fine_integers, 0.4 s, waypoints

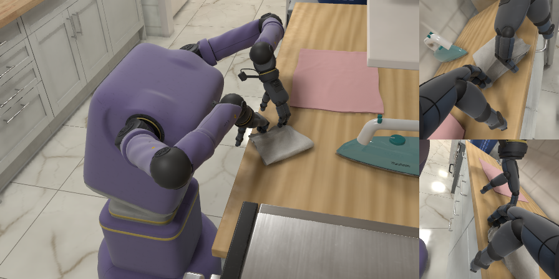R 436 -85 915, -11 9 -99, 59 80 1, 80, tips 17 -7 105, 26 88 106, 7 88 106. L 486 30 922, -11 9 -99, -79 60 14, 75, tips 17 5 106, 26 -85 107, 7 -85 107. Camera 656 -1144 1730, -25 76 -61, 96 27 -6
43588,-8520,91533,-9400,-28598,-782,8022,1657,-747,10527,2632,8835,10633,718,8835,10633,48573,2974,92166,13715,-27566,-1943,7489,1651,513,10566,2632,-8536,10665,718,-8536,10664

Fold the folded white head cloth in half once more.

43558,-8550,91332,-9398,-28556,-643,7954,1666,-708,10594,2632,8827,10670,718,8650,10648,49064,3665,92045,13763,-27524,-2047,7548,1654,549,10562,2632,-8559,10708,718,-8584,10683
